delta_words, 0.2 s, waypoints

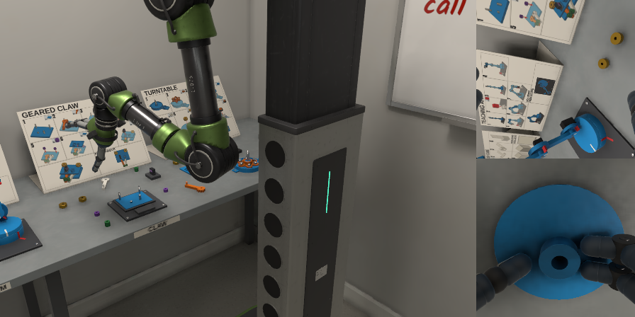R 225 682 1798, 0 100 0, -57 0 -82, 38, tips 0 -28 130, 12 28 131, -12 27 131. L -464 459 1177, -68 56 47, 46 83 -32, 126, tips 0 75 145, 12 -74 147, -12 -74 147. Base. Camera 692, 0 39 92, 100 1 0

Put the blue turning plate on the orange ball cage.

R right 0 close 9t500505500i500496500m500496500 B500500500
